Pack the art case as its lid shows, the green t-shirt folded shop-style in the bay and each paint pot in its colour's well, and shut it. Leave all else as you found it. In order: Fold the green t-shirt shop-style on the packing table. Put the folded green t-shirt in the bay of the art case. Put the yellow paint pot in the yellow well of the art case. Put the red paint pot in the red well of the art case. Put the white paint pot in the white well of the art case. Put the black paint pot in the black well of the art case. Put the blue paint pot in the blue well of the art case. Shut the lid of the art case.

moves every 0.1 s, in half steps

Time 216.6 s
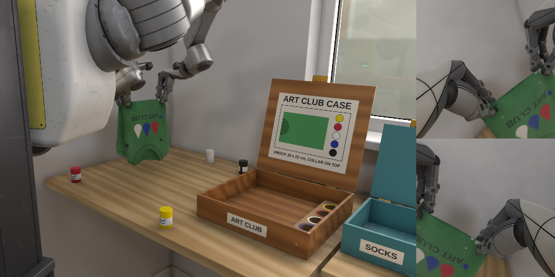C514 R458544585466593512438468571001t516538636i525556636m507557637r489551632e504453495 L430544567504593537539532414001t516462636i526445636m507444638r489448632e373560502

R495468474501516504500t503519494 L481468493502518501500t503480494
R492470471501518502500t503519494 L479470493502518501500t503480494
R491472467501520502500t503519494 L478472494502520501500t503480494
R490474465502520501500t503519494 L478472494502522499500t503480494
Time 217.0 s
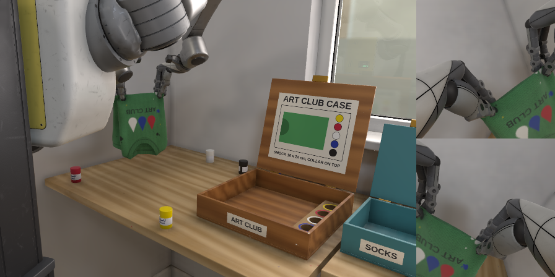C514 R456538579466592518449466579001t516538636i525556636m507557638r489551632e510445490 L426537565508592537526534410001t516462636i526445636m507444638r489448632e367560503

R492476465502522501500t503519494 L478474494502522499500t503480494e458496507
R490478463502524501500t503519494 L476478494502524501500t503480494
R484480459501526502500t503519494 L474480495504526501500t503480494
R482484457501526502500t503519494 L474482497504526499500t503480494
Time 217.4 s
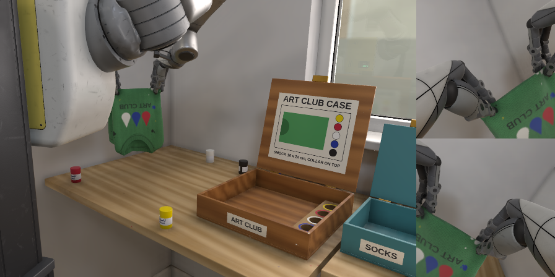C514 R454533572469592526465464586001t516538636i525556636m507557638r489551632e522445483 L422533564515592537509536407001t516462636i526445636m507444638r489448632e357559504

R481488455502526501500t503519494 L476486496502526499500t503480494
R486490466502522501500t502519494 L480492495502522499500t503480494
R493494483t502519494 L491494496t503480494
Rt502519494 Lt503480494
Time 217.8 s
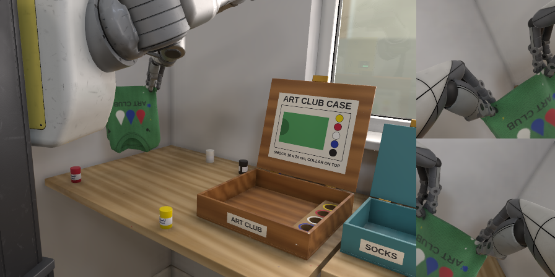C514 R451531565473591531478463590001t516538636i525556636m507557638r489551632e531453481 L418531563521591536495537407001t516462636i526445636m507444638r489448632e349560503

R499498498500500500500t502519494 Lt503480494
Rt502519494 Lt503480494
Rt502519494 Lt503481494
Rt502519494 Lt503481494
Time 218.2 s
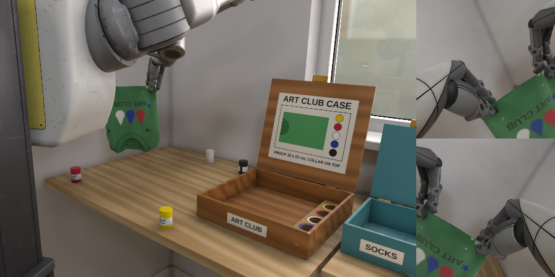C514 R451531565473591531478463590001t516539636i525556636m507557638r489551632e531453481 L419531564521591536495537407001t516462636i526445636m507444638r489448632e350560503

Rt502519494 Lt503480494
R499500498t502519494 Lt503480494
Rt502519494 Lt503481494
R499500498t502519494 Lt503481494
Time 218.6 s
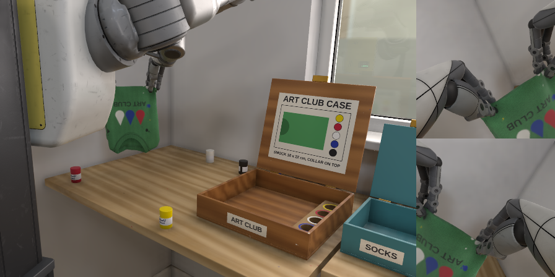C514 R451531565473591531478463590001t516539636i525556636m507557638r489551632e530453481 L419531564521591536495537407001t516462636i526445636m507444638r489448632e350560503

Rt502519494 Lt503481494
Rt502519494 Lt503480494
Rt502519494 Lt503480494
Rt502519494 Lt503481494
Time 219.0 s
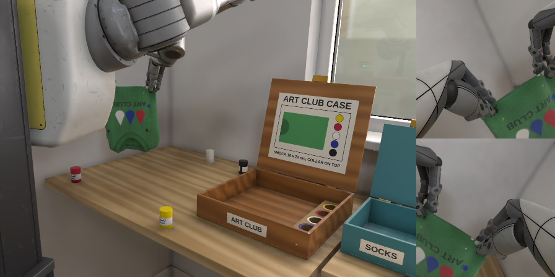C514 R451532566473591531478463590001t516539636i525556636m507557638r489551632e530453481 L419531564521591536495537407001t516462636i526445636m507443638r489448632e350560503

Rt502519494 Lt503481494
Rt502519494 Lt503480494
Rt502519494 Lt503480494
Rt502519494 Lt503481494
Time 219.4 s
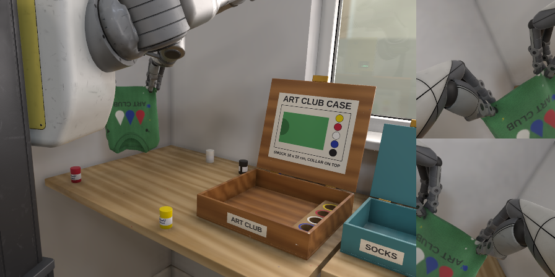C514 R451532566473591531478463590001t516539636i525556636m507557638r489551632e530453481 L419531564521591536495537407001t516462636i526445636m507443638r489448632e350560503

Rt502519494 Lt503481494
Rt502519494 Lt503480494
Rt502519494 Lt503480494
Rt502519494 Lt503481494 B500500497
Rt502519494 Lt503481494 B500500489
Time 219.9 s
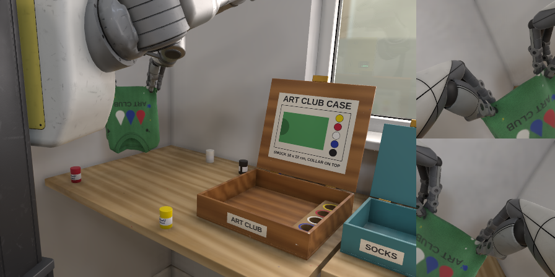C514 R452532565473591531479463590001t516539636i525556636m507557638r489551632e531453481 L420531564521591536495537407001t516462636i526445636m507444638r489448632e350560503

Rt502519494 Lt503480494 B500499479
Rt502519494 Lt503480494 B500499468
Rt502519494 Lt503481494 B500499458
Rt502519494 Lt503481494 B500499449
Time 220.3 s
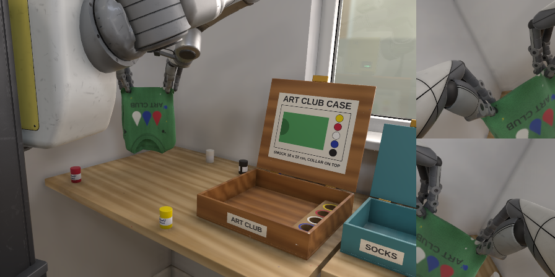C514 R470532560477591534489463592001t516539636i525556636m507557638r489551632e538453469 L437531562525591533485537408001t516462636i526445636m507444638r489448632e360560508

Rt502519494 Lt503481494 B500498442
Rt502519494 Lt503481494 B500498435
Rt502519494 Lt503481494 B500498429
Rt502519494 Lt503481494 B500497424
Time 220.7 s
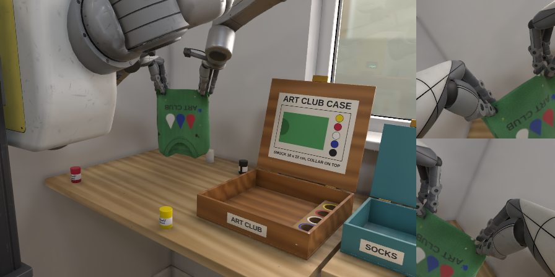C514 R502532545484591538508463593001t516539636i525556636m507557638r489551632e549453444 L470531553531591527467537413001t516462636i526445636m507444638r489448632e382560516

Rt502519494 Lt503481494 B500497421
Rt502519494 Lt503481494 B500498420
Rt502519494 Lt503481494 B499498421
Rt502519494 Lt503481494 B499497423
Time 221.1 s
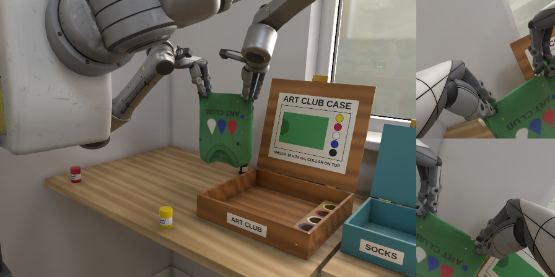C514 R534532519493591541529463588001t516539636i525556636m507556638r489551632e556453409 L506531535536591519447537424001t516462636i526445636m507444638r489448632e411560520

Rt502519494 Lt503481494 B500498427
Rt502519494 Lt503481494 B500498432
Rt502519494 Lt503481494 B500498438
Rt502519494 Lt503481494 B500498445
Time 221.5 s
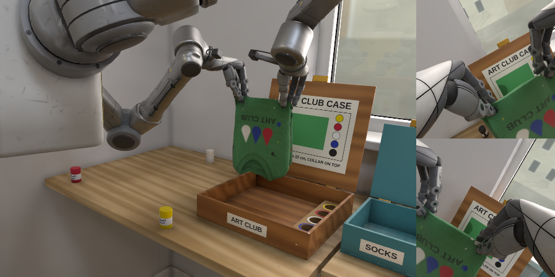C514 R556532492502591541546463580001t516539636i525555636m507556637r489551632e555453379 L531531513539591512433537436001t516462636i526445636m507444638r489448632e436560517

Rt502519494 Lt503481494 B500499454
Rt502519494 Lt503481494 B500499463
Rt502519494 Lt503481494 B500499473
Rt502519494 Lt503481494 B500499484
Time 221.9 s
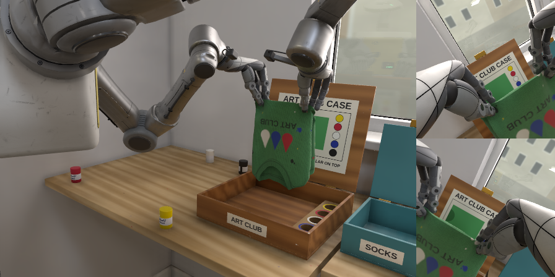C514 R565531477506591541554463575001t516539636i525555636m507556637r489551632e552453363 L542531500540591508427537443001t516462636i526445636m507444638r489448632e450560513

Rt502519494 Lt503481494
Rt502519494 Lt503481494
Rt502519494 Lt503481494
R498498499t502519494 Lt503481494
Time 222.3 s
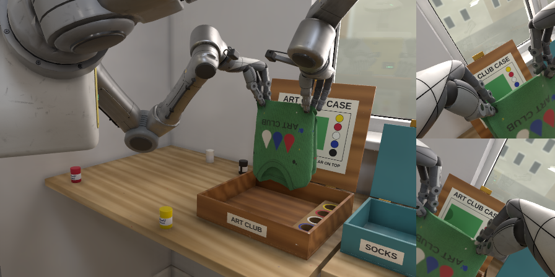C514 R565532476506591541555463575001t516539636i525555636m507556637r489551632e552453361 L542531500541591507426537443001t516462636i526445636m507444638r489448632e451560513

Rt502519494 Lt503481494
Rt502519494 Lt503481494
Rt502519494 L498498499t503481494
Rt502519494 Lt503481494
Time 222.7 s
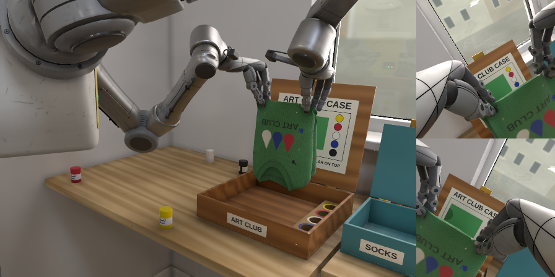C514 R565532476506591541555463575001t516539636i525555636m507556637r489551632e552453361 L542531500541591507426537443001t516462636i526445636m507444638r489448632e451560513

Rt502519494 Lt503481494
Rt502519494 Lt503481494
Rt502519494 Lt503481494
Rt502519494 Lt503481494
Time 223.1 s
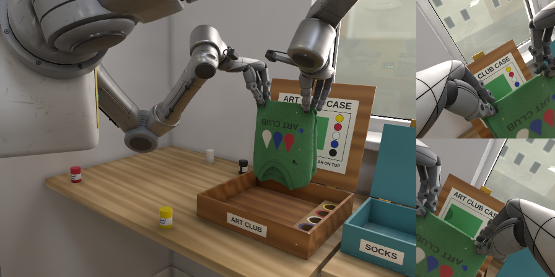C514 R565532476506591541555463575001t516539636i525555636m507556637r489551632e552453361 L542531500541591507427537443001t516462636i526445636m507444638r489448632e451560513

Rt502519494 Lt503481494
Rt502519494 Lt503481494
Rt502519494 Lt503481494
Rt502519494 Lt503481494
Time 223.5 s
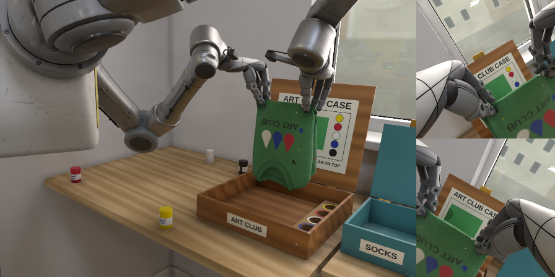C514 R565532476506591541555463575001t516539636i525555636m507556637r489551632e552453361 L542531500541591507427537443001t516462636i526445636m507444638r489448632e451560513

Rt502519494 Lt503481494
Rt502519494 Lt503481494
Rt502519494 Lt503481494
Rt502519494 Lt503481494
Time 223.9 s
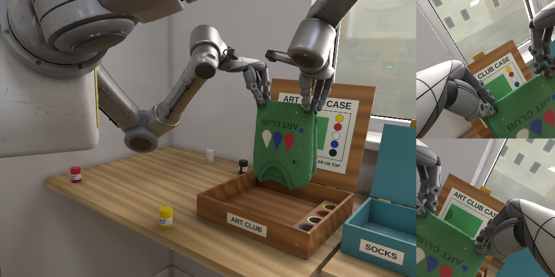C514 R565532476506591541555463575001t516539636i525555636m507556637r489551632e552453361 L542531500541591507427537443001t516462636i526445636m507444638r489448632e451560513

Rt502519494 Lt503481494
R487498499498510501500t502519494 L496498507501510502500t503481494
R471500502496524501500t502519494 L493498519499522504500t503481494
R462500504494530502500t502519494 L489498528497530505500t503481494
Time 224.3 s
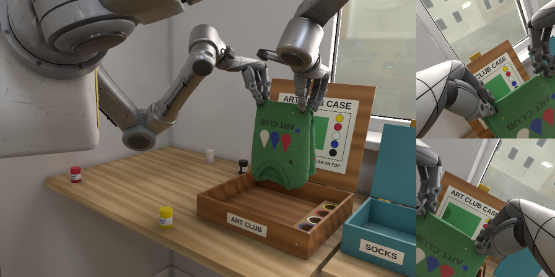C514 R562532476510592538563465569001t516539636i525555636m507556637r489551632e552454363 L542531502539592503420535451001t516462636i526445636m507444638r489448632e448559516

R460498507495532504500t502519494 L488496532497532505500t503481494
R460498507495532504500t502519494 L490496530498532507500t502481494
R460498505495530504500t502519494 L495498526498532507500t502481494
R461498502495530504500t502519494 L496498524497530505500t502481494
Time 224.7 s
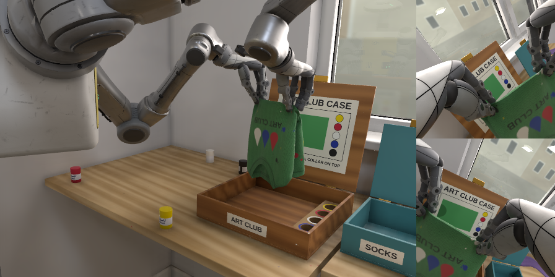C514 R554532478515594532578469554001t516539636i525555636m507556637r489551632e551454372 L540531508533594493409530471001t516462636i526445636m507444638r489448632e441556524

R463500502495530504500t502519494 L496496522499530504500t502481494
R462500504495530505500t502519494 L495496520500530506500t502481494
R462498506495528505500t502519494 L497496519500530506500t502481494
R465498508495528505500t502519494 L499498517500528506500t502481494
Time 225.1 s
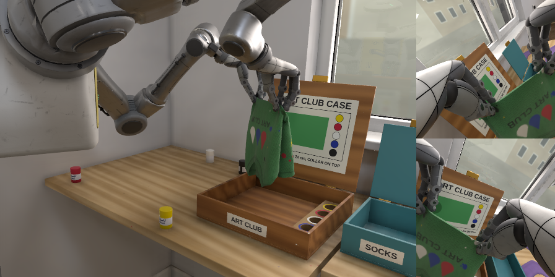C514 R546532479517595526589474537001t516539636i525555636m507556637r489551632e548453384 L539532512526595486404525492001t516462636i526445636m507444638r489448632e437551531

R467498507495528505500t502519494 L499498513500528506500t502481494
R466498505496528507500t502519494 L499496511500528506500t502481494
R467498507498528507500t502519494 L501496510502528506500t502481494
R469500507497528505500t502519494 L503496510502528506500t502481494
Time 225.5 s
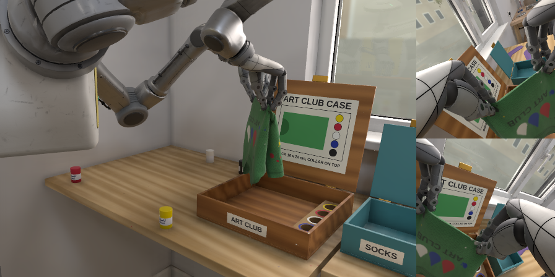C514 R539532481517596520596479517001t516539636i525555636m507556637r489551632e543454396 L539532514518597482403521513001t516461636i526445636m507444638r489448632e437545536

R469500507498528507500t502519494 L504496507502528508500t502481494
R468500505498530507500t502519494 L504498505502530508500t502481494
R468500505498532507500t502519494 L505498503502532508500t502481494
R467502507500532508500t502519494 L506500500504532507500t502481494
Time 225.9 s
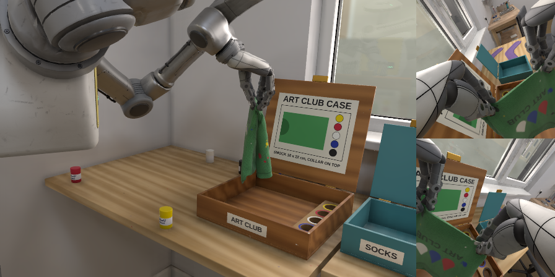C514 R532532483516598515599485494001t516539636i525555636m507556637r489551632e539455406 L539532515508598480408515535000t516461636i526445636m507444638r489448632e440539539

R465502508500534508500t502519494 L506500498504532505500t502481494
R465504508500534508500t502519494e470510548 L505502496504532505500t502481494
R465506510500532508500t502519494e463500548 L507502494506532507500t502481494
R468506511500530508500t502519494e466502543 L505504495506532507500t502481494
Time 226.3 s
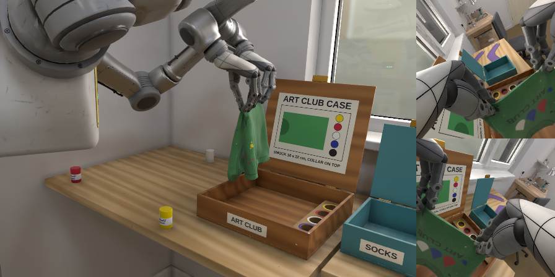C514 R524534486513598512595491470001t516539636i525555636m507556637r489551632e532457416 L540534515498598483419509558000t516461636i526445636m507444638r489448632e446533540

R470504511502530508500t502519494e469506538 L504504493506530507500t502481494
R474506509502528506500t502519494e470502533 L504506493505526505500t502481494
R475506509504524505500t502519494e475504528 L504508491505524505500t502481494
R479506508504520505500t502519494e481508522 L502508493505520505500t502481494
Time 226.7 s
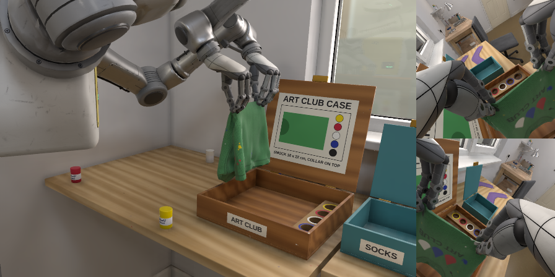C514 R518536489511599511587496451001t516539636i525555636m507556637r489551632e526457423 L540536514492599487431503573000t516461636i526445636m507444638r489448632e452528540

R485508504502516506500t502519494e486510516 L500506492505516503500t502481494
R490510501502510506500t502519494e489506511 L498510494505510503500t502481494
R492514500503506503500t502519494e492504508 L497512497t502481494
R494520500502504501500t502519494e496510509 L498520499502502501500t502481494
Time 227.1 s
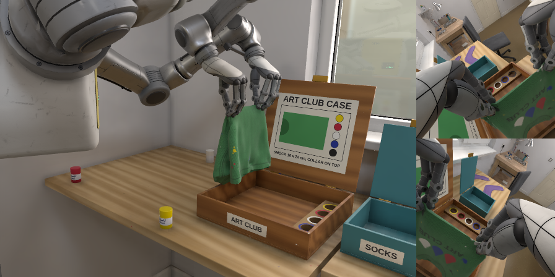C514 R517539490509599512583499445001t516539636i525555636m507556637r489551632e523458426 L539539514489599491436500577000t516461636i526445636m507444638r489448632e454528539

R495530497502502501500t502519494e500520508 L497530497t502481494
R497538497t502519494 L499540496502500501500t502481494
R498544499501500502500t502519494 L499546498t502481494
R498532499501502502500t502519494 L499534498t502481494
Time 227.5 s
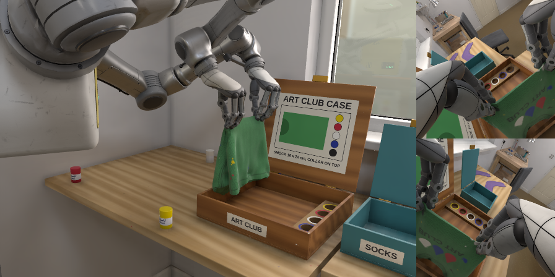C514 R516548490507599512583501444001t516539636i525555636m507556637r489551632e523462427 L539548514488599492436499577000t516461636i526445636m507444638r489448632e452531538

R497514497t502519494 Lt502481494
Rt502519494 L499500496t502481494
Rt502519494 Lt502481494
Rt502519494 Lt502481494
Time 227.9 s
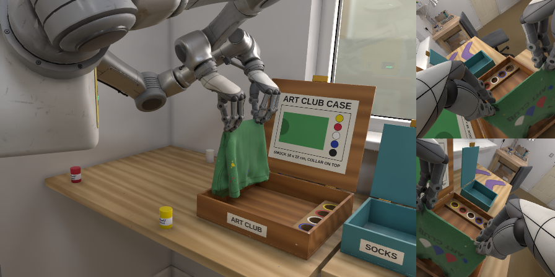C514 R516549490507599512583501444001t516539636i525555636m507556637r489551632e523464428 L539549514488599492436499577000t516461636i526445636m507444638r489448632e452533537

Rt502519494 Lt502481494
Rt502519494 Lt502481494
R501498496t502519494 L501496496t502481494
Rt502519494 L500496494t502481494
Rt502519494 Lt502481494
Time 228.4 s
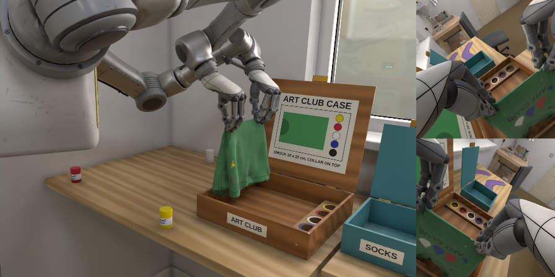C514 R516549490507599512583501444001t516539636i525555636m507556637r489551632e523464428 L540549514488599492436499577000t516461636i526445636m507444638r489448632e452532537

Rt502519494 Lt502481494
R499498496t502519494 Lt502481494
Rt502519494 Lt502481494
Rt502519494 Lt502481494
Rt502519494 Lt502481494
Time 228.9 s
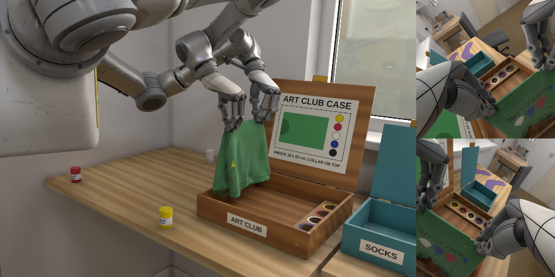C514 R516549490507599512583501444001t516539636i525555636m507556637r489551632e523464428 L540549514488599492436499577000t516461636i526445636m507444638r489448632e452533537

Rt502519494 Lt502481494
Rt502519494 Lt502481494
R497480497502500499500t502519494 L498480499t502481494
R494456500t502519494 L494456500t502481494
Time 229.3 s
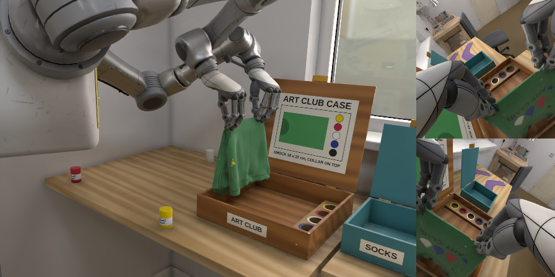C514 R516546490508599513583501444001t516539636i525555636m507556637r489551632e523463427 L539546514488599492436499577000t516461636i526445636m507444638r489448632e452532538

R487446504502500501500t502519494 L487446504502500501500t502481494
R481452507504500501500t502519494 L482452509t502481494
R475464513504500501500t502519494 L477462515502502501500t502481494
R469478521504498501500t502519494 L469474521503502503500t502481494e480466526
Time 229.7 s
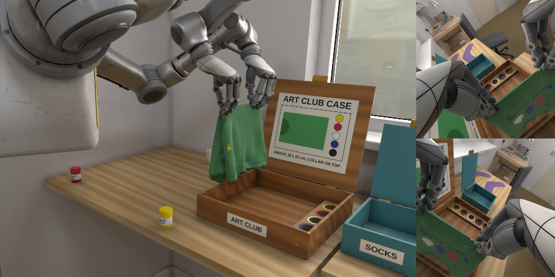C514 R512537493507599515583503444001t516539636i525555636m507556637r489551632e521457427 L535537517487599494437497578000t516461636i526445636m507444638r489448632e452527541

R461488530505498503500t502519494 L461482530504500505500t502481494e467466532
R453490534505498503500t502519494 L452486536503500503500t502481494e464478527
R453492534505496503500t502519494 L454490536503502503500t502481494e461480523
R457494531505496503500t502519494 L459494530503502503500t502481494e461468525
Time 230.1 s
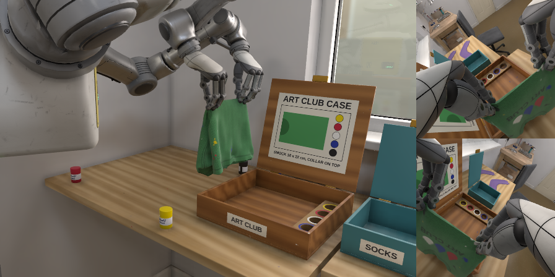C514 R502535501504598518584506446001t516539636i525555636m507555637r489551632e515458432 L526535525485599496438493578000t516461636i526445636m507444638r489448632e443521547

R467508522504498505500t502519494 L467508524505500505500t502481494e468478519
R475530513504500505500t502519494 L474528520505500505500t502481494e475498509
R484548509504500505500t502519494 L483546513503500503500t502481494
R490558507503498503500t502519494 L490556509503500503500t502481494
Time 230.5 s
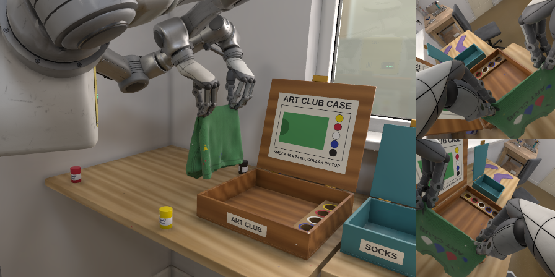C514 R497543505501598520584510446001t516539636i525555636m507555637r489551632e511463436 L521543530482598499438489578000t516461636i526445636m507444638r489448632e436520550

R494556502t502519494 L496554501t502481494
R504546491t502519494 L504546493t502481494
R512540484t502519494 L510540485t502481494
R517538479t502519494 L515538479t502481494
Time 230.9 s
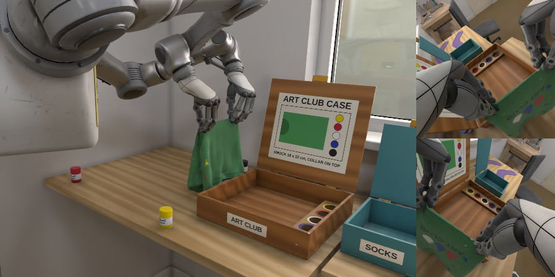C514 R499554504500598521584511447001t516539636i525555636m507555637r489551632e512469437 L522553528481598500438488578000t516461636i526445636m507444638r489448632e435525548

R523536477t502519494 L520536476t502481494
R524532475t502519494e525530487 L524534475t502481494
R527532472501502502500t502519494e536542480 L525532472t502481494
R531530469t502519494e537538477 L531532469t502481494
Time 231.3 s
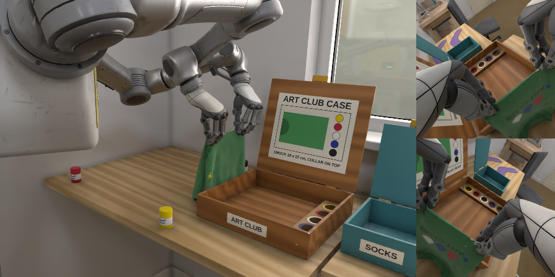C514 R505562499500598521584512447001t516539636i525555636m507555637r489551632e519475434 L527561523481598500438488577000t516461636i526445636m507444638r489448632e439530545

R534528466498502501500t502519494 L536532467t502481494
R535530468498502501500t502519494 L535530468t502481494
R533532470498502501500t502519494 L533528470t502481494
R531532471t502519494 L531530471t502481494
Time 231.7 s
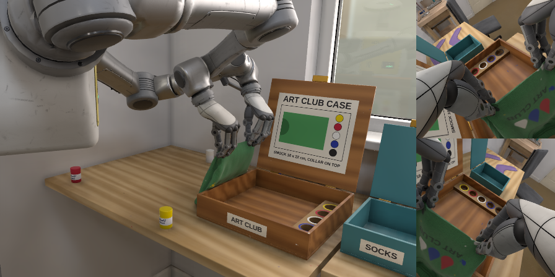C514 R512569492499598520583511446001t516539636i525555636m507555637r489551632e525480429 L536569517481598500438488577000t516461636i526445636m507444638r489448632e446533540

R533530468499500502500t502519494 L531532471502502499500t502481494
R533530468499500504500t502519494 L531532471504502501500t502481494
R523522477t502519494 L523522477t502481494
R509510487t502519494 L507508488t502481494
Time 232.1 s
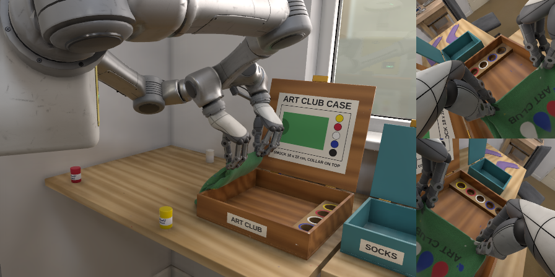C514 R518575487497598519583513446001t516539636i525555636m507555637r489551632e530483424 L541575512480598501439486578000t516461636i526445636m507444638r489448632e452535535

R498500494500500500500t502519494 Lt502481494
Rt502519494 L496498499t502481494
Rt502519494 Lt502481494
Rt502519494 Lt502481494
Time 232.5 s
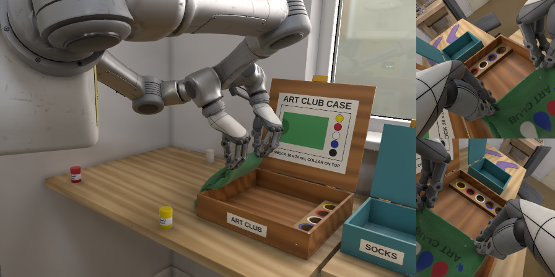C514 R518575487497598519583513446001t516539636i525555636m507555637r489551632e530483424 L541575512480598501439486578000t516461636i526445636m507444638r489448632e452535535

Rt502519494 Lt502481494
R501498498t502519494 L501498498t502481494
Rt502519494 Lt502481494
R499498496t502519494 Lt502481494
Rt502519494 Lt502481494
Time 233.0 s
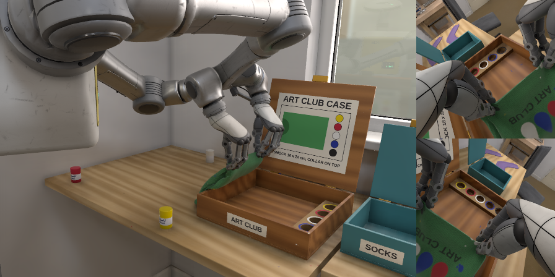C514 R518575487497598519583513445001t516539636i525555636m507555637r489551632e531483424 L541575512480598501439486578000t516461636i526445636m507444638r489448632e452535535

Rt502519494 Lt502481494
R503500495t502519494 L502500493t502481494
R514514484t502519494 L514512484t502481494
R526528474502500499500t502519494 L526526474t502481494
